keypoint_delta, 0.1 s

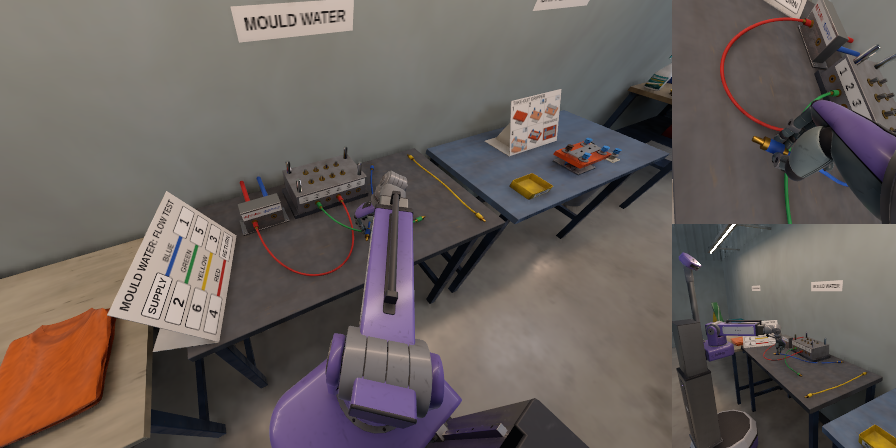R 119 710 604, 24 97 -10, -89 26 37, 11, tips 14 34 122, 24 60 122, 6 60 122, -7 29 65, -17 30 61. Base. Camera 808, 0 75 67, 100 0 0

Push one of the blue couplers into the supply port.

R467499519484499474507495473t506527488i497487496m499487494r499500497l502501502 B500500500
